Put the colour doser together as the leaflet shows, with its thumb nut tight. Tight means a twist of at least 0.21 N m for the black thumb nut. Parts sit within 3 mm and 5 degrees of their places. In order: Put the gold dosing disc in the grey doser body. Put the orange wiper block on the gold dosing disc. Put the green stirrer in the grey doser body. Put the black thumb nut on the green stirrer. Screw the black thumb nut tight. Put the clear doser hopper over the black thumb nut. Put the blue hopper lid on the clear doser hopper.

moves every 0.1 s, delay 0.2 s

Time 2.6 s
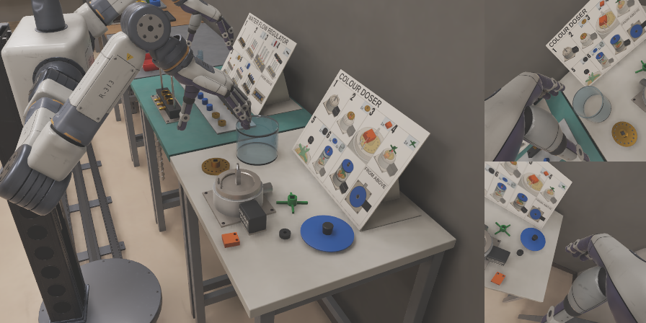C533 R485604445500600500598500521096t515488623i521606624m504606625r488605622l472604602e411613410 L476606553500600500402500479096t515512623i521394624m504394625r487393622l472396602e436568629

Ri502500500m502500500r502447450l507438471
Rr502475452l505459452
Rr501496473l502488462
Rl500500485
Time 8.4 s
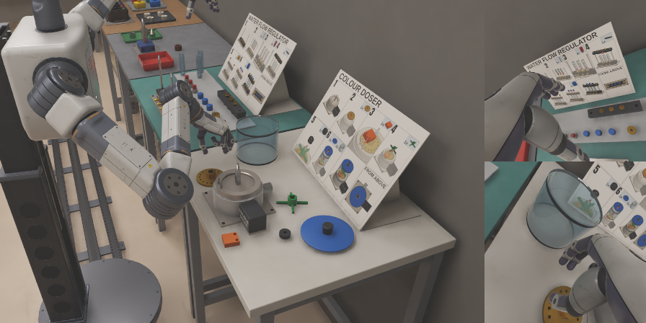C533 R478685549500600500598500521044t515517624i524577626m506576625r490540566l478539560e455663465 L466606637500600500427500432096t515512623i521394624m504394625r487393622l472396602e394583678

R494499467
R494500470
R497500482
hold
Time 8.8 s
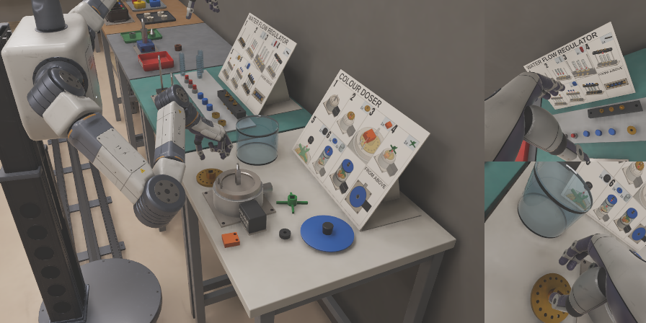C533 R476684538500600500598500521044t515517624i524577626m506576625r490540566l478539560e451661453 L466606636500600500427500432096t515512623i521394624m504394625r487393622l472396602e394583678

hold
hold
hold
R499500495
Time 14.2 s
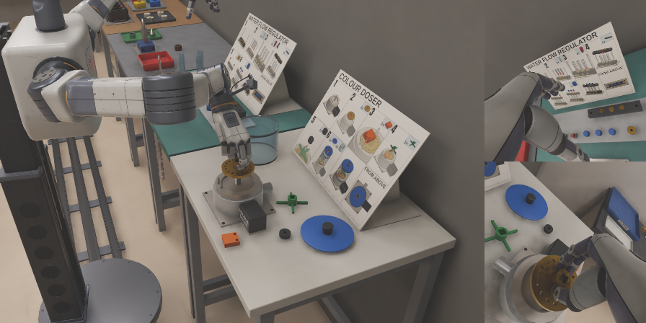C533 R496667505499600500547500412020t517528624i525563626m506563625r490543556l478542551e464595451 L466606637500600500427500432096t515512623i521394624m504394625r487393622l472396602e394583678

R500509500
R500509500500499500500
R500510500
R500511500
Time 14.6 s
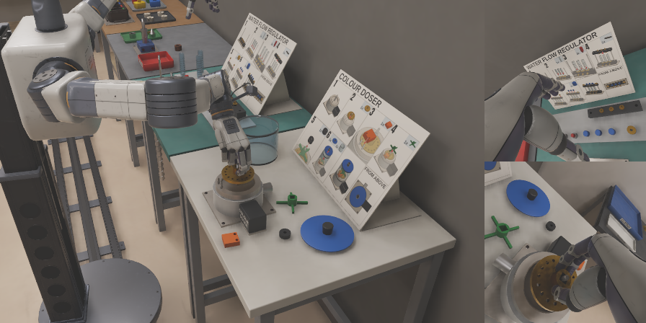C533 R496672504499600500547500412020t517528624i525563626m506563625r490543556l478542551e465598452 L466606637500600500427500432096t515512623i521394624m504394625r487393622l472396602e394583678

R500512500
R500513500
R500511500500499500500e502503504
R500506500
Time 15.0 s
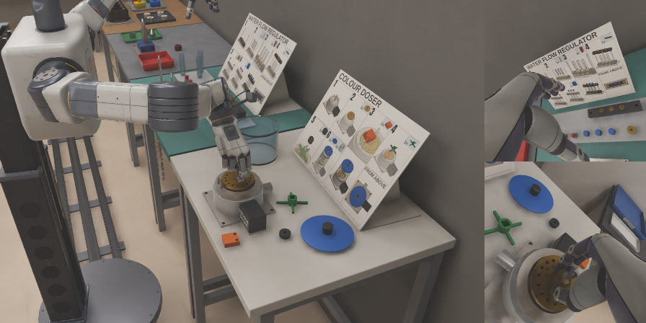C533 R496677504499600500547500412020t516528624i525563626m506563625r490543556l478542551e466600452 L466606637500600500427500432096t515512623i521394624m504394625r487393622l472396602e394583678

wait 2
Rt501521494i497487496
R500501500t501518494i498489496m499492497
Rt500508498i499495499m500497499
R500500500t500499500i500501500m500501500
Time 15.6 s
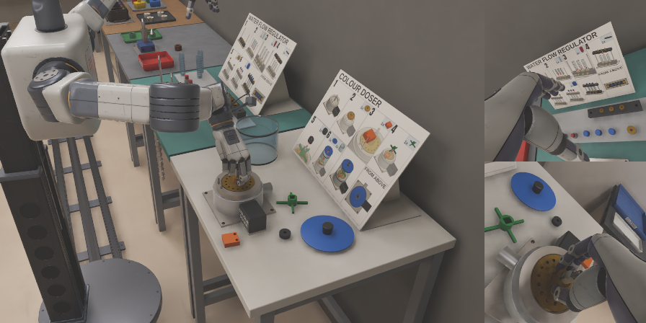C533 R496679504499600500548500412022t516527624i525563626m506564625r490543556l478542551e466600453 L466606637500600500427500432096t515512623i521394624m504394625r487393622l472396602e394583678

R500499500t500497500i500503500m501503500
R500498500t500496500i500505500m500505500
R500490500t500487500i500516499m500514500r500500503l500499501
R499479500499501500500t500485500i500518499m500517500r500499504l501498505
R500466497499503502500t499489500i499513500m500512500r500498507l500499504
R500459491499505503500i499505500l500499503e491481492
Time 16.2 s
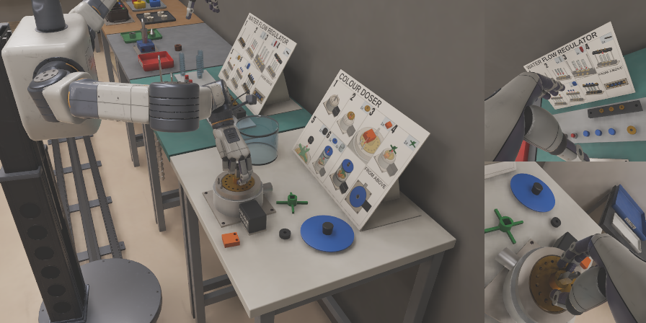C533 R496675504499600499548500412047t516516624i525578625m506577625r490542558l478540553e466599452 L466606637500600500427500432096t515512623i521394624m504394625r487393622l472396602e394583678

R500467476499506504500r500501503l500500502e485485481
R498483460498506504500r500500502e480495470
R497500450498506504500r500500502l501500502e477505465
R498509449498507504500e477509466
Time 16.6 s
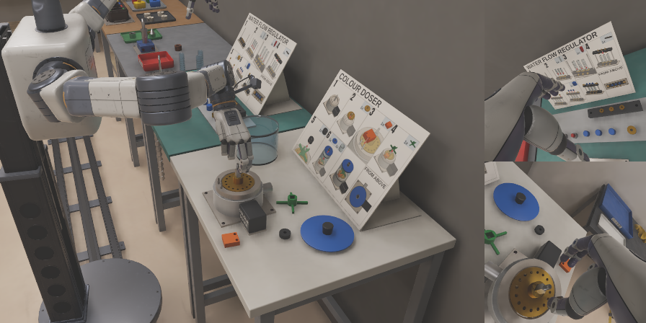C533 R495663498494600498542501409057t515511624i524583625m506582625r490541563l478540556e462594448 L466606637500600500427500432096t515512623i521394624m504394625r487393622l472396602e394583678

R498523455498507504500r500500502l500500502e482513474
R499534463498506504500r500499501
R498541468498506504500l500500501
R499540470498506503500
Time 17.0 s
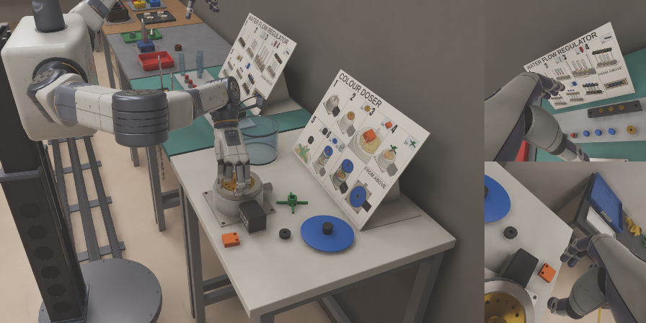C533 R494669479489599497534501406057t515511624i524583625m506582625r490541566l478540559e453597436 L466606636500600500427500432096t515512623i521394624m504394625r487393622l472396602e394583678

R499534474498505502500
R499526481498504502500
R499515489
R500506496
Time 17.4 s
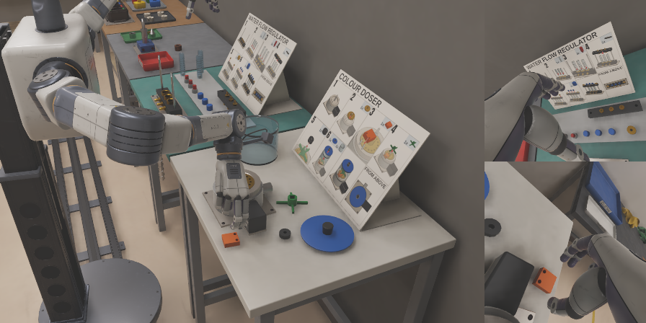C533 R493685467483598495526500403057t515511624i524583625m506582625r490540566l478540559e451605431 L466606636500600500427500432096t515512623i521394624m504394625r487393622l472396602e394583678

hold
hold
hold
R500509501t500505500i500495500m500495500e504500504
R500518501e505503504
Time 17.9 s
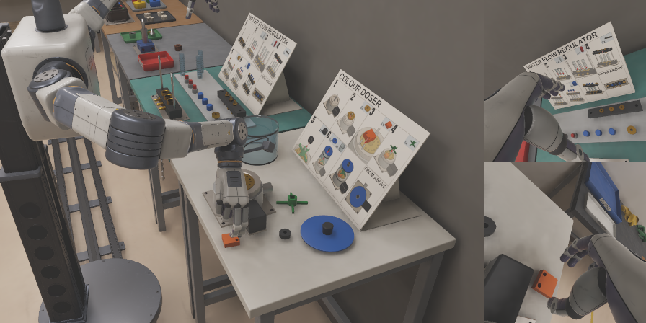C533 R493686466483598495525500403057t515511624i524583625m506582625r490540566l478540559e451606431 L466606637500600500427500432096t515512623i521394624m504394625r487393622l472396602e394583678

R500522500t500505500i500495500m500495500e505506504
R500521500t500504500i500495500m500495500e504507503
R500518500t500504500i500495500m500495500e505506505
R500514500t500504500i500495500m500495500
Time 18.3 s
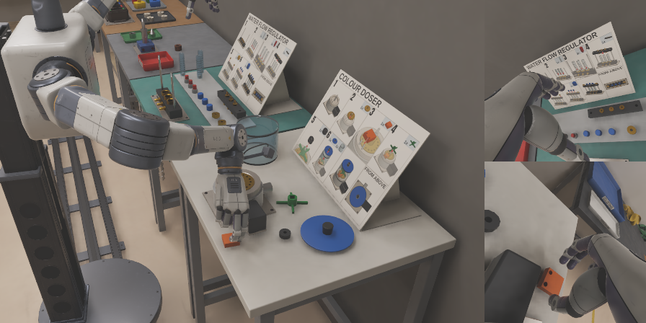C533 R493692466483598495525499403047t515515624i524578625m506577625r490540566l478540559e452607433 L466606637500600500427500432096t515512623i521394624m504394625r487393622l472396602e394583678

R500509500t500504500i500495500m500495500
R500504500t500504500i500495500m500495500
Rt500504500i500495500m500495500
Rt499500500i500495500m500499500
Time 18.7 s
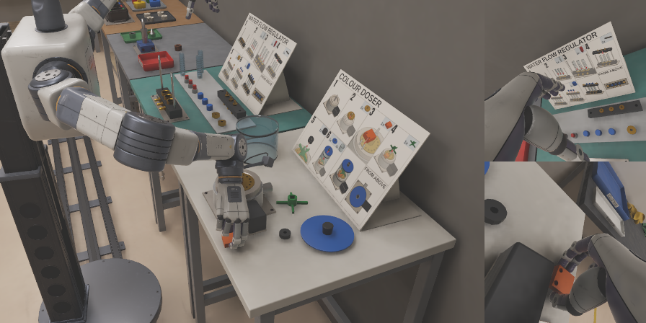C533 R493698466483598495525499403036t515520624i523571625m506571625r490540566l478540559e454609434 L466606637500600500427500432096t515512623i521394624m504394625r487393622l472396602e394583678

Ri500497500m500501500
Rt500506499i500498499m500497499
Rt501512498i500496499m500494498r500500498l501500498
Rt502515497i499494499m500493498r500500497
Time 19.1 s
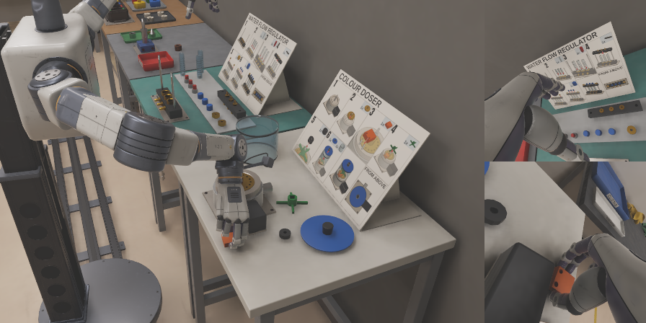C533 R493698466483598495525499403034t515520625i524569626m506569626r490540566l478540559e454609434 L466606637500600500427500432096t515512623i521394624m504394625r487393622l472396602e394583678

Ri499494499r500500497l501500497
R500496500501499500500i499493498m499493498r500500497
R499487500502496500500r500500497l500500498
R500480500503489500500r500500497l500500498
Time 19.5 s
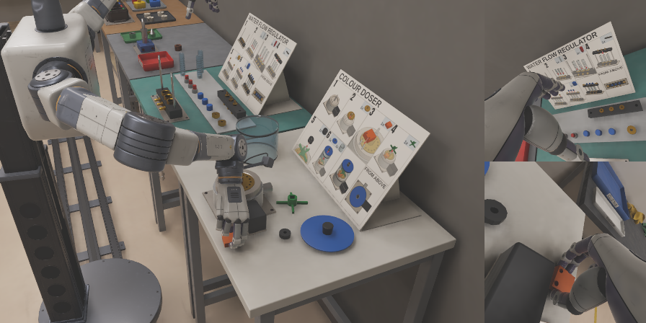C533 R493698466483598495525499403031t515522624i523569626m507569625r490540563l479540556e454609434 L466606637500600500427500432096t515512623i521394624m504394625r487393622l472396602e394583678

R499479501504479499500
R499479500505472498500m500493498r500501497l500501498e470502474
R499478500506469498500e464503471
R499478500506468498500
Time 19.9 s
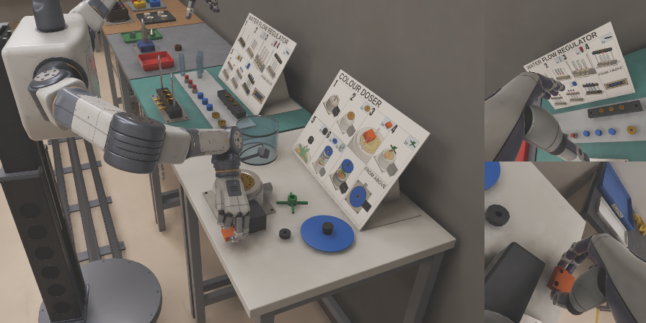C533 R493690466485599496544503410031t516522624i523569625m506568625r490540560l479540554e445607426 L466606637500600500427500432096t515512623i521394624m504394625r487393622l472396602e394583678

R499478502505467497500r500501498l500501498
R499479503505467497500
R499479503505467497500
R499479503504467497500t500513497r499501499
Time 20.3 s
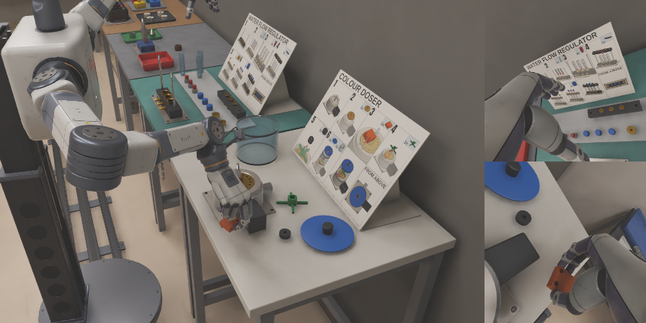C533 R493683466489599498575507435031t516522624i523569625m506568625r490541558l478541552e433608418 L466606637500600500427500432096t515512623i521394624m504394625r487393622l472396602e394583678

R498479504504467497500
R498479506504467497500
R498480507503467497500
R497481508503467496500
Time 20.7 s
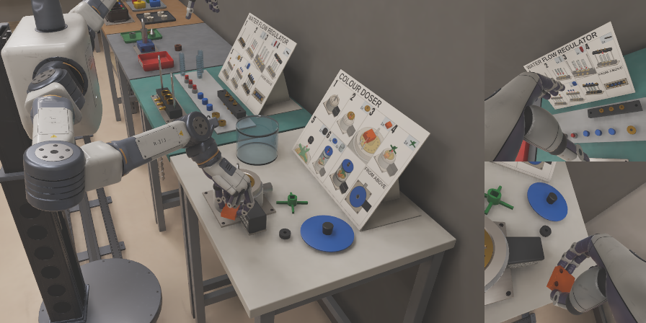C533 R492673468494600500598506481031t515522624i523569625m506568625r490542556l478542551e414614410 L466606637500600500427500432096t515512623i521394624m504394625r487393622l472396602e394583678

R497482509502467496500
R497483512502467496500
R497484514502466496500
R496487516501467496500e499503501
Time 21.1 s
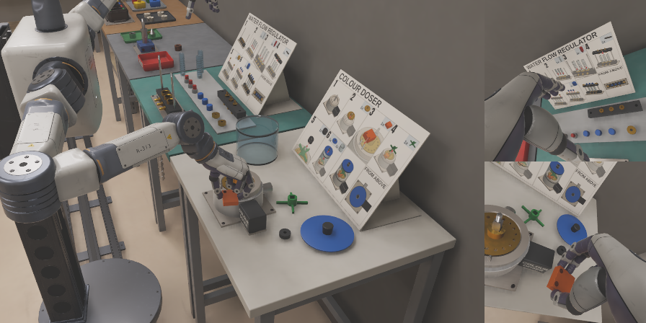C533 R492665472499600501596501527031t515522624i523568625m506568625r490542556l478542551e407617409 L466606637500600500427500432096t515512623i521394624m504394625r487393622l472396602e394583678

R495490517501467496500e505501501
R495492519500466496500e510497502
R494496520500466496500
R495498521500466496500
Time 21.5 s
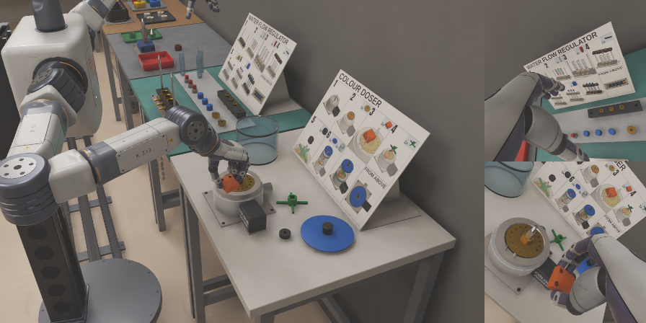C533 R490660479504600503574495567031t515522624i523568625m506568625r490542556l478542551e408617409 L466606637500600500427500432096t515512623i521394624m504394625r487393622l472396602e394583678

R495500521499467496500
R495500521499467495500
R495500521499467495500
R494501521498467495500
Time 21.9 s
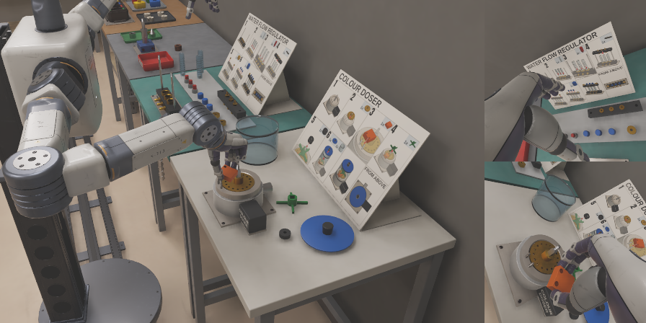C533 R488659486507600504541493591031t515522624i523568625m506568625r490542556l478542551e414614410 L466606637500600500427500432096t515512623i521394624m504394625r487393622l472396602e394583678

R495501521498467494500
R495503520498468494500e528484514
R495504519497469495500e529486515
R496509514497476496500e523489513
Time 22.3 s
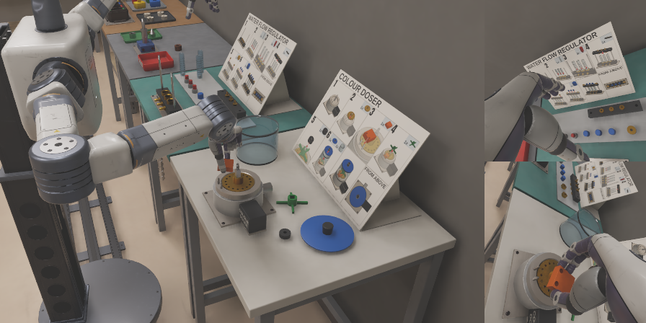C533 R486660496513599507490495599031t515522624i523568625m506568625r490542556l478542551e427608415 L466606637500600500427500432096t515512623i521394624m504394625r487393622l472396602e394583678

R497520508499485498500e516500509
R499527502500494499500e507502504
R500529500e506506503
R500522500e504505502
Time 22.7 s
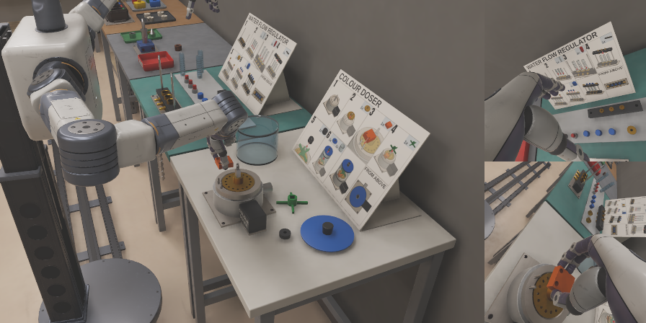C533 R485665501515599508462498593031t515522624i523568625m506568625r490542556l478542551e434606419 L466606637500600500427500432096t515512623i521394624m504394625r487393622l472396602e394583678

R500511500
R500503500
hold
hold
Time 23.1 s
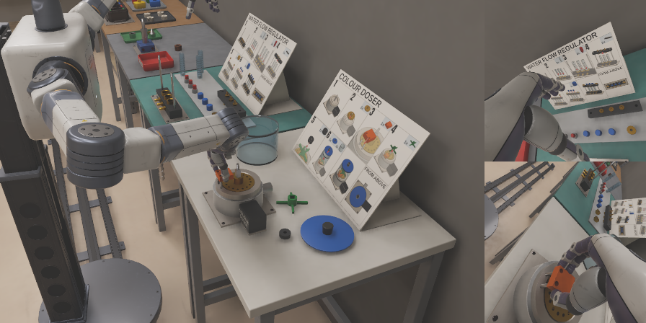C533 R485673501515599508462498592031t515522624i523568625m506568625r490542556l478542551e435607419 L466606637500600500427500432096t515512623i521394624m504394625r487393622l472396602e394582678

R500504500500499498500
R499508499501498496500
R499511500
R499510500
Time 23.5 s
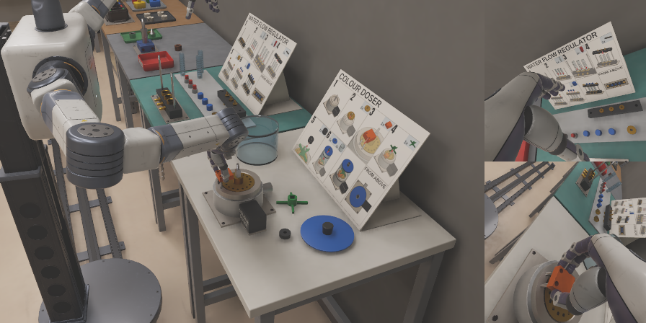C533 R485674501517598508461499592031t515522624i523568625m506568625r490542556l478542551e435607419 L466606637500600500427500432096t515512623i521394624m504394625r487393622l472396602e394583678

R500511500
R500511500
R500508500
hold
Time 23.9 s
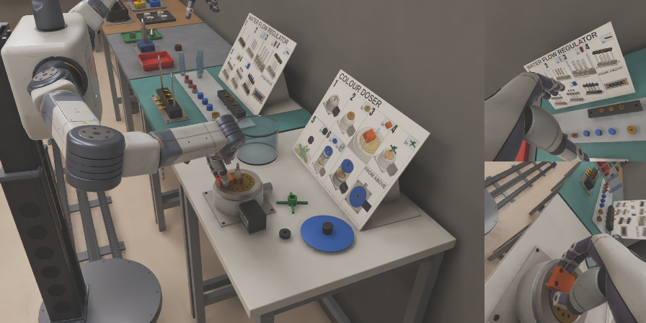C533 R485677501519598509460499592031t515522624i523568625m506568625r490542556l478542551e435608419 L466606637500600500427500432096t515512623i521394624m504394625r487393622l472396602e394582678

hold
Rt500507499i500497500m500496499
R501500499t501500500i501500500m500499500
Rt500498500i500502500m500502500
R500498500t500496500i500504500m500504500
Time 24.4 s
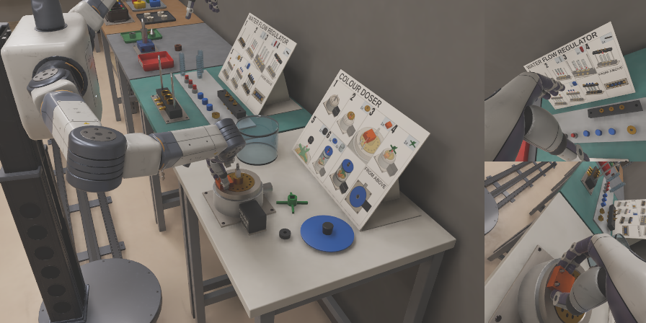C533 R485679501518598509460499592031t515522624i523568625m506568625r490542556l478542551e435609419 L466606637500600500427500432096t515512623i521394624m504394625r487393622l472396602e394582678

R500488500t500495500i500506500m500508500r500499502l500499501
R501476500500501500500t500497500i500506500r501497503l500499504
R505465501500506502500t500499500r500499506l500499503
R511462501501511504500t500501500r500500504l501499505e498490500
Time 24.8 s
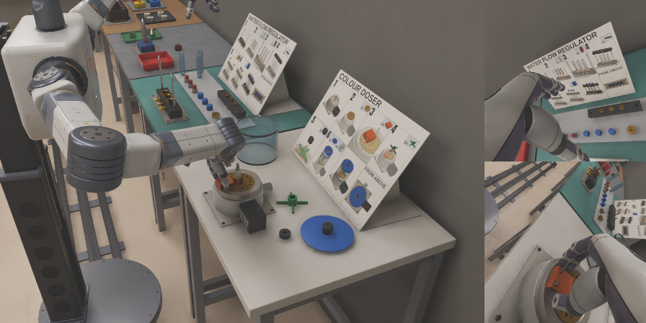C533 R485677501518598509460499592040t515518624i524572625m506573626r490542556l478541551e435608419 L466606637500600500427500432096t515512623i521394624m504394625r487393622l472396602e394583678

R525465503501516505500r500499503l501499504
R537476503500517505500r500500502l501499504
R545490504500517505500r500500502
R547503504500517505500r500500502
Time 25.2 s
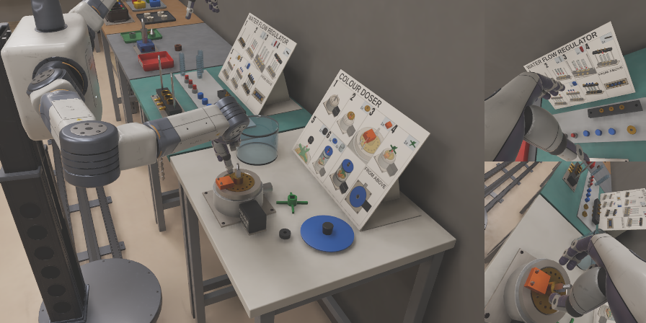C533 R490663501516598508473497596044t515517624i524576625m506577626r490540562l478540557e435605419 L466606637500600500427500432096t515512623i521394624m504394625r487393622l472396602e394583678

R546514504500518505500r500500502l500500501e526494521
R545522504500518505500
R542528503499518504500r500501501
R540532503499518504500
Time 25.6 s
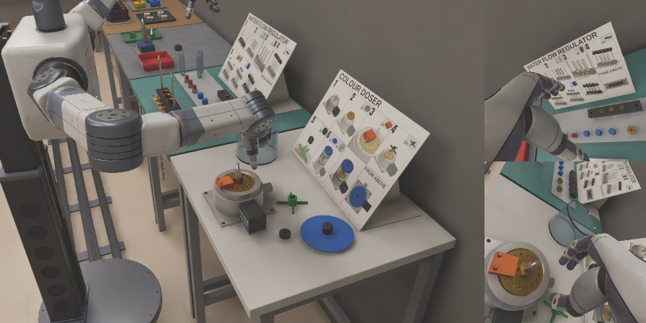C533 R510664502508600505500495600044t515517624i524576625m506577626r490540565l479539559e447602429 L466606637500600500427500432096t515512623i521394624m504394625r487393622l472396602e394583678

R538534503498518504500
R536534503498517504500e523509525
R529530503498515502500e519507522
R521523502499511501500e514506517
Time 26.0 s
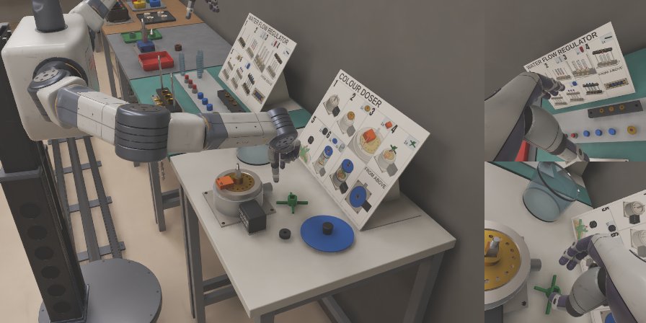C533 R524675503503600502522497597044t515517624i524576625m506577626r490540566l479539560e455605436 L466606637500600500427500432096t515512623i521394624m504394625r487393622l472396602e394583678

R511514501499506500500
R504505500
R501501499500501500500
hold
